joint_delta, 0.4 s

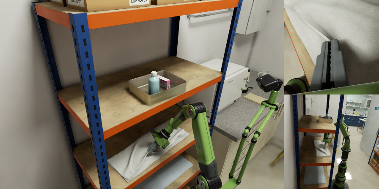R joints 18 26 120 42 63 26, 374 49 986, 20 66 -72, 96 -28 1, 2. Camera -253 595 1875, 67 -54 -50, -63 -78 -1

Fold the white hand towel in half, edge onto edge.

R523470512461539497498
